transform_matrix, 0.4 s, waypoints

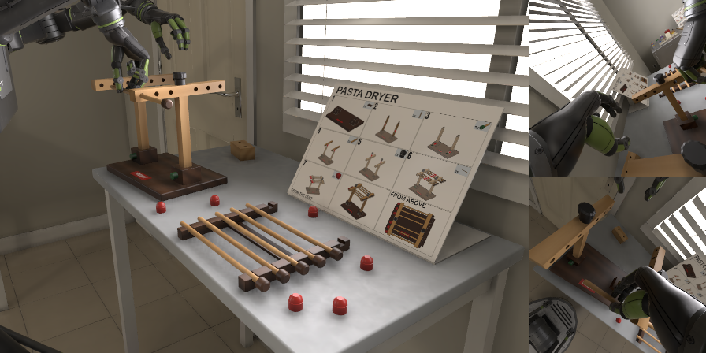R 342 51 261, -24 -10 -97, 91 32 -26, 6, tips 14 37 126, 21 58 126, 3 58 125, -10 40 66, -22 39 60. L 501 221 337, 24 -35 -91, -52 75 -42, 46, tips 15 -16 124, 23 -77 125, 6 -77 125, -10 -40 66, -21 -39 59. Base. Camera 257 -1054 401, 35 88 -33, 93 -37 0
right matrix: -0.335 0.911 -0.240 0.342 0.942 0.321 -0.097 0.051 -0.011 -0.258 -0.966 0.261; gripper: 0.006; thumb: 0.014 0.037 0.126; index: 0.021 0.058 0.126; middle: 0.003 0.058 0.125; ring: -0.010 0.040 0.066; little: -0.022 0.039 0.060
left matrix: -0.823 -0.515 0.238 0.501 -0.567 0.747 -0.346 0.221 0.000 -0.420 -0.908 0.337; gripper: 0.046; thumb: 0.015 -0.016 0.124; index: 0.023 -0.077 0.125; middle: 0.006 -0.077 0.125; ring: -0.010 -0.040 0.066; little: -0.021 -0.039 0.059
base: 0.000 0.000 0.000

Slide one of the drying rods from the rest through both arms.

right matrix: -0.336 0.914 -0.227 0.323 0.940 0.311 -0.138 0.103 -0.056 -0.260 -0.964 0.258; gripper: 0.000; thumb: 0.014 0.043 0.124; index: 0.021 0.057 0.125; middle: 0.003 0.054 0.123; little: -0.021 0.039 0.060
left matrix: -0.823 -0.515 0.238 0.501 -0.567 0.748 -0.345 0.222 -0.001 -0.420 -0.908 0.337; thumb: 0.015 -0.017 0.124; index: 0.023 -0.078 0.125; little: -0.021 -0.040 0.058
